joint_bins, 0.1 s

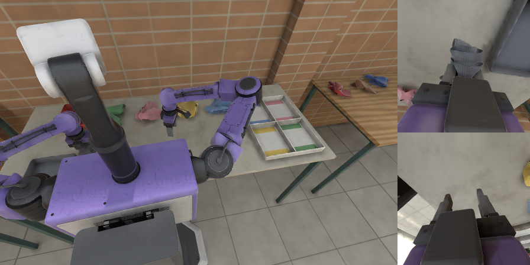R joints 117 44 60 118 -52 -85 23, 429 -147 953, -1 0 -100, 93 -37 -1, 60. L joints 85 72 87 125 -65 -101 -98, 408 265 912, 0 0 -100, 5 100 0, 34. Torso joints 755. Base. Camera -209 -112 1667, 63 -18 -76, -23 -97 3

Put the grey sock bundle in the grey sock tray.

128 128 128 128 128 128 128 163 129 140 127 127 129 128 117 81 128 128 128 128
